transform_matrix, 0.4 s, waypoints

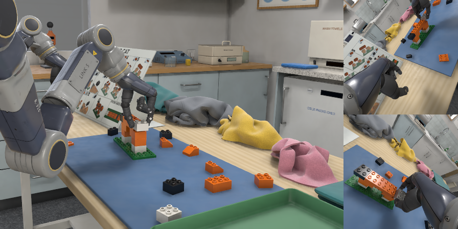R 474 59 99, 0 -1 -100, 99 -11 0, 15, tips 15 26 124, 15 67 125, 6 45 63, -10 43 56, -22 42 51. L 378 392 122, 0 -1 -100, -86 51 -1, 25, tips 15 -19 124, 15 -75 125, 6 -44 74, -10 -40 66, -21 -39 59. Base. Camera 44 -829 338, 50 84 -22, 86 -51 2
right matrix: 0.108 0.994 0.001 0.474 0.994 -0.108 -0.009 0.059 -0.009 0.002 -1.000 0.099; gripper: 0.015; thumb: 0.015 0.026 0.124; index: 0.015 0.067 0.125; middle: 0.006 0.045 0.063; ring: -0.010 0.043 0.056; little: -0.022 0.042 0.051
left matrix: -0.505 -0.863 0.004 0.378 -0.863 0.505 -0.005 0.392 0.003 -0.006 -1.000 0.122; gripper: 0.025; thumb: 0.015 -0.019 0.124; index: 0.015 -0.075 0.125; middle: 0.006 -0.044 0.074; ring: -0.010 -0.040 0.066; little: -0.021 -0.039 0.059
base: 0.000 0.000 0.000

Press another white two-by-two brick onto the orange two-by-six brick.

right matrix: 0.120 0.993 0.001 0.475 0.993 -0.120 -0.006 0.060 -0.006 0.002 -1.000 0.098; gripper: 0.001; thumb: 0.016 0.037 0.121; index: 0.017 0.056 0.122; middle: 0.006 0.045 0.062; little: -0.021 0.042 0.050
left matrix: -0.505 -0.863 0.004 0.378 -0.863 0.505 -0.005 0.392 0.002 -0.006 -1.000 0.122; thumb: 0.016 -0.019 0.124
base: 0.001 0.000 0.000
